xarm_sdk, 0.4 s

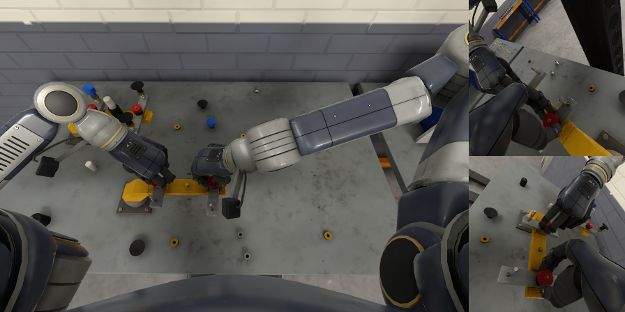R 288 54 134, -1 0 -100, 37 93 -1, 19, tips 8 29 123, 24 61 124, 7 66 125, -10 40 59, -21 40 53. L 294 192 135, 0 0 -100, 37 93 0, 18, tips 24 -30 124, 24 -64 125, 5 -61 123, -10 -40 59, -21 -39 53. Base. Head 0 60. Camera 99 1 595, 50 0 -87, 0 -100 0
right.set_servo_cartesian([288.3, 53.9, 134.0, -179.7, -0.3, 158.5])
right.set_gripper_position(170)
right.move_thumb(8.4, 29.4, 123.2)
right.move_index(24.1, 60.8, 124.2)
right.move_middle(7.1, 66.3, 125.1)
right.move_ring(-9.9, 40.5, 58.9)
right.move_little(-21.3, 40.2, 53.4)
left.set_servo_cartesian([293.6, 192.3, 134.8, 179.9, 0.3, 158.3])
left.set_gripper_position(157)
left.move_thumb(23.7, -29.9, 123.6)
left.move_index(23.8, -63.8, 124.7)
left.move_middle(4.8, -61.3, 123.5)
left.move_ring(-9.5, -40.2, 58.6)
left.move_little(-21.1, -39.3, 53.3)
base.move(0.0, 0.0, 0.0)
head.move(0.0, 60.1)

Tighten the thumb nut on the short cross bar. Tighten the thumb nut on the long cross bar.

right.set_servo_cartesian([290.9, 54.4, 134.5, -180.0, 0.1, 122.7])
right.set_gripper_position(23)
right.move_thumb(22.9, 58.2, 112.0)
right.move_index(21.8, 50.4, 120.6)
right.move_middle(5.6, 50.0, 118.7)
right.move_ring(-9.9, 41.1, 56.7)
right.move_little(-21.4, 41.4, 51.3)
left.set_servo_cartesian([293.7, 191.8, 135.2, 180.1, 0.3, 123.0])
left.set_gripper_position(4)
left.move_thumb(11.4, -56.6, 113.1)
left.move_index(21.9, -48.6, 119.7)
left.move_middle(5.1, -51.8, 118.9)
left.move_ring(-10.5, -41.9, 56.3)
left.move_little(-21.1, -40.3, 51.2)
base.move(0.0, -0.1, 0.0)
